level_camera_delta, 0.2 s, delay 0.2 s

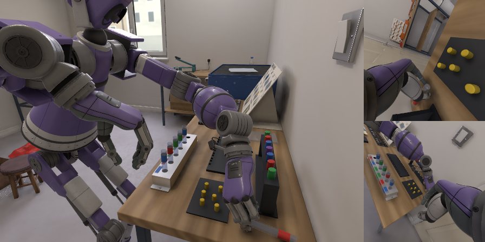R -110 206 332, 0 100 0, 98 0 19, 19, tips 15 30 125, 21 64 125, 4 64 125, -12 64 122. L 145 375 332, 42 88 -24, 50 -1 86, 9, tips 15 -30 124, 15 -64 125, 6 -44 74, -10 -40 66. Base. Camera 1190, -1 37 93, 100 2 0

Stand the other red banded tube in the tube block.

R500500500500500500501t500500500i500500500m500500500r500500500 L500493500500500500492t500494500i500506500m500500500r500500500
